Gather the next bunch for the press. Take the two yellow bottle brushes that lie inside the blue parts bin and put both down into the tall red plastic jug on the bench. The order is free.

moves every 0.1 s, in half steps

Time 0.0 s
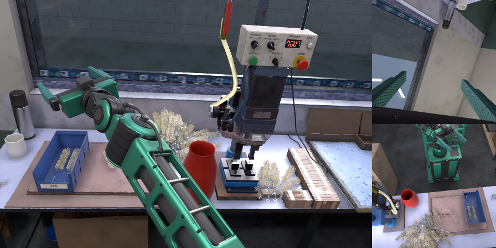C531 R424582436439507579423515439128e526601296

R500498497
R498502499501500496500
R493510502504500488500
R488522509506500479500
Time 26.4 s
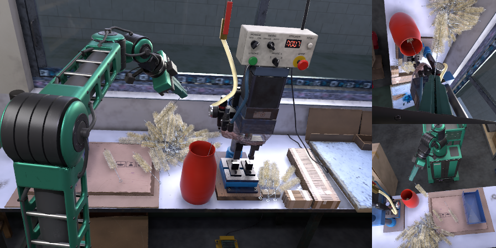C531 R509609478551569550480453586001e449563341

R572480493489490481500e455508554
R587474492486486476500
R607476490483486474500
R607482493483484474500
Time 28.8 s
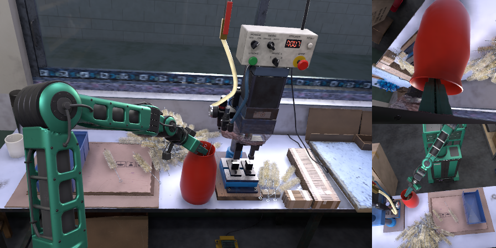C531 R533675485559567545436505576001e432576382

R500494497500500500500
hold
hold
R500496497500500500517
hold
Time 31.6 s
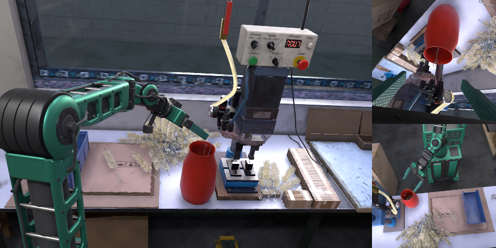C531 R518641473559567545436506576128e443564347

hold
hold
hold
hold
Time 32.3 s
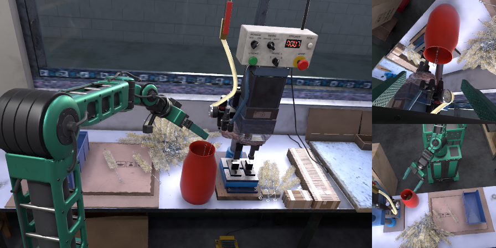C531 R518641473559567545436506576128e443564347

done
